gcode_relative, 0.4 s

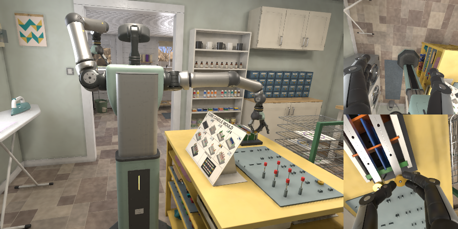R 74 -865 948, 0 -2 -100, -28 -96 2, 18, tips 0 -19 144, 23 12 144, 0 17 146, -23 78 145. L 508 225 1361, 0 0 -100, 0 -100 0, 126, tips 0 76 145, 23 -74 147, 0 -74 147, -23 -74 147. Base. Camera -1130 69 1432, 93 -24 -26, -24 -97 3

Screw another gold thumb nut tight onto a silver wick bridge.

T1 G91 G1 X-0.3 Y0.0 Z-0.1 A0.0 B0.1 C2.5 S20.1
T1 M100 (thumb) 0.0 -7.8 1.7
T1 M100 (index) 0.0 2.6 0.5
T1 M100 (middle) 0.0 8.6 2.6
